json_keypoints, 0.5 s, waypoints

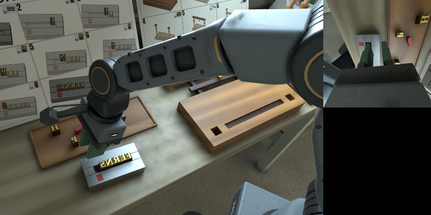R 520 7 855, 13 26 -96, 84 -54 -3, 24. Camera 332 273 1389, 14 -63 -76, -91 -39 15
{"arm": {"points": [504.5, -24.7, 970.2, 502.0, 18.6, 856.2, 538.9, -5.4, 854.7]}}

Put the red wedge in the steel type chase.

{"arm": {"points": [545.2, -89.4, 958.7, 539.4, -24.7, 855.4, 581.1, -38.5, 853.8]}}
